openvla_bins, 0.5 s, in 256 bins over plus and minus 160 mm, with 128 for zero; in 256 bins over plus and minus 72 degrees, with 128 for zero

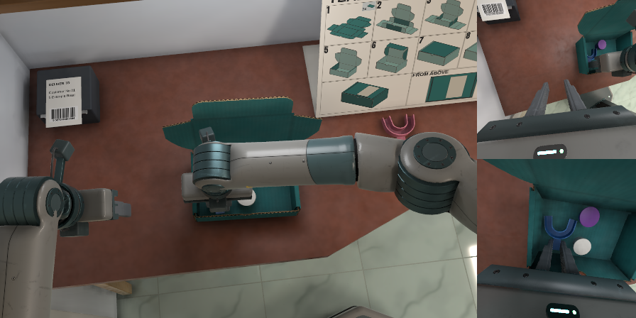R -41 99 1083, 0 33 94, 100 -6 2, 19. L -232 96 929, 19 14 97, 98 -10 -18, 40. Base. Camera 1072, 0 -33 -94

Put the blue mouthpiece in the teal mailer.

128 129 128 128 128 128 67 128 128 128 128 128 128 80 128 128 128
